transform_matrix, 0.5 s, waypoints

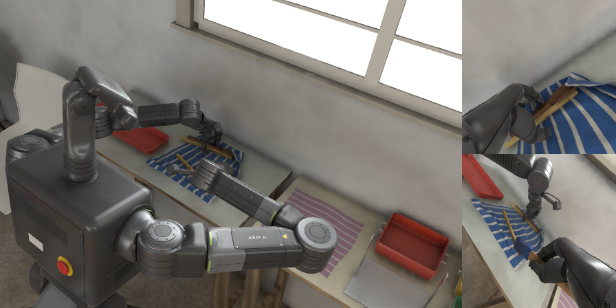R 420 -101 874, 18 3 -98, 91 38 17, 0, tips 30 50 120, 24 59 127, 7 44 122, -10 43 56, -22 42 51. L 645 89 801, 0 0 -100, -100 -4 0, 53, tips 15 -13 125, 24 -81 125, 6 -81 125, -10 -40 66, -22 -39 59. Base. Camera -319 -608 1757, 65 41 -64, 58 -81 7
right matrix: -0.374 0.911 0.176 0.420 0.927 0.375 0.026 -0.101 -0.042 0.173 -0.984 0.874; gripper: 0.000; thumb: 0.030 0.050 0.120; index: 0.024 0.059 0.127; middle: 0.007 0.044 0.122; ring: -0.010 0.043 0.056; little: -0.022 0.042 0.051
left matrix: 0.045 -0.999 -0.001 0.645 -0.999 -0.045 -0.004 0.089 0.004 0.001 -1.000 0.801; gripper: 0.053; thumb: 0.015 -0.013 0.125; index: 0.024 -0.081 0.125; middle: 0.006 -0.081 0.125; ring: -0.010 -0.040 0.066; little: -0.022 -0.039 0.059
base: 0.000 0.000 0.000

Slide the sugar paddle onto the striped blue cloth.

right matrix: -0.373 0.911 0.176 0.420 0.927 0.375 0.026 -0.101 -0.042 0.173 -0.984 0.874; thumb: 0.020 0.078 0.102; index: 0.019 0.033 0.115; middle: 0.005 0.039 0.118; ring: -0.010 0.043 0.057; little: -0.021 0.041 0.051
left matrix: 0.042 -0.999 0.001 0.644 -0.999 -0.042 -0.003 0.089 0.003 -0.001 -1.000 0.798; gripper: 0.051; thumb: 0.015 -0.016 0.125; index: 0.024 -0.078 0.125; middle: 0.006 -0.079 0.125; little: -0.021 -0.039 0.058
